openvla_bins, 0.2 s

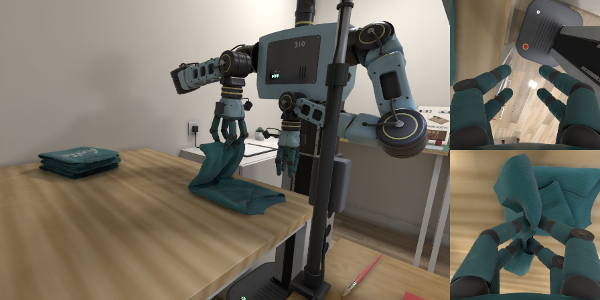R 4 -15 717, -10 96 27, 73 25 -64, 2, tips 19 2 128, 19 20 129, -19 8 131, -19 -9 130. L 205 67 819, -4 98 21, 45 -17 88, 35, tips 19 26 131, 19 -26 131, -19 -25 131, -19 25 131. Base. Camera 1114, 4 -98 -21

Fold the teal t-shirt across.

134 135 123 131 128 131 0 128 128 128 128 128 128 128 128 128 128 128 128 128 128 128 128 128 128 79 128 128 128 128 128 128 128 128 128 128 128 128 128 128 128
